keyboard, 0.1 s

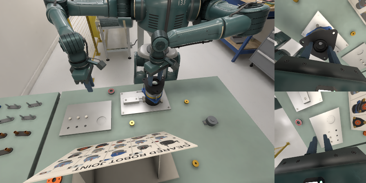R -215 414 383, 0 100 -1, 3 -1 -100, 22. L 83 440 447, 1 100 1, -80 2 -60, 49. Base. Camera 605, -1 76 65, 100 1 0

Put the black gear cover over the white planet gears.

L> f5 x10
